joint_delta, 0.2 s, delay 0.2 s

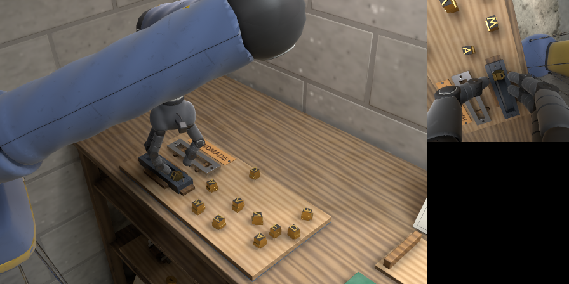R joints 115 25 -111 130 -69 14 20, 537 -45 90, -6 -2 -100, -99 13 5, 38, tips 0 -29 176, 15 29 178, -15 33 178. Torso joints 580. Camera 226 -997 829, 33 75 -57, 90 -44 -6

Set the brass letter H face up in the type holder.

R508495499524512466330502t500498500i500502500m500499500
